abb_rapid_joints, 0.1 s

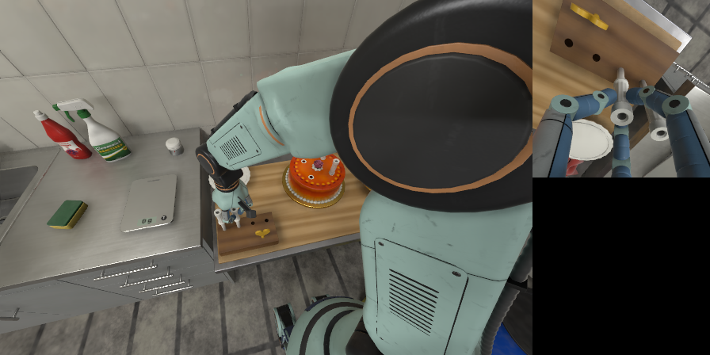R joints -33 14 116 -6 44 -53, 342 229 152, 0 1 -100, 0 100 1, 13, tips 0 -14 146, 13 7 146, -13 8 146. Torso joints 282. Base. Camera 46 194 686, 60 -13 -79, -21 -98 0
MoveAbsJ [-33.3,13.8,116.1,-5.6,43.8,-53.1], vmax, fine, tool0;
g_MoveTo 13.3;
Set_thumb [0.0,-14.2,145.7];
Set_index [12.8,7.2,145.7];
Set_middle [-13.0,7.6,145.7];
Set_torso [282.2];
Set_base [0.0,0.0,0.0];

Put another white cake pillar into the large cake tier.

MoveAbsJ [-33.4,12.7,115.6,-5.4,45.3,-53.2], vmax, fine, tool0;
g_MoveTo 0.1;
Set_thumb [0.0,-7.8,142.6];
Set_index [4.1,2.2,141.3];
Set_middle [-4.1,2.5,141.4];
